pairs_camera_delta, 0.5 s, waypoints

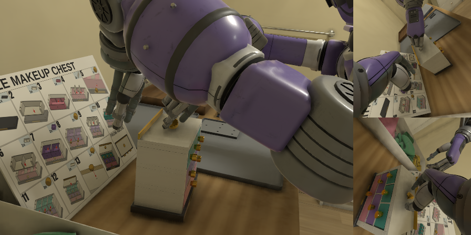R -2 6 747, -47 69 54, -59 21 -78, 27, tips 15 18 124, 15 76 125, 7 43 74, -10 40 66. L -93 0 596, -29 90 33, -12 30 -95, 24, tips 15 -27 124, 21 -66 126, 4 -66 126, -13 -66 121. Base. Camera 426, 9 -94 -32

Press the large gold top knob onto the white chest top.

R: position x=-1 y=-6 z=-1 rotation rx=-6.8 ry=+2.9 rz=-8.8 grip=+1 thumb thumb_x=+0 thumb_y=+0 thumb_z=+0 index index_x=+0 index_y=+0 index_z=+0 middle middle_x=+0 middle_y=+0 middle_z=+0 ring ring_x=+0 ring_y=+0 ring_z=+0 | L: position x=+0 y=+0 z=+0 thumb thumb_x=+0 thumb_y=+0 thumb_z=+0 index index_x=+0 index_y=+0 index_z=+0 middle middle_x=+0 middle_y=+0 middle_z=+0 ring ring_x=+0 ring_y=+0 ring_z=+0 | base forward=+0 left=+0 turn_left=+0.0
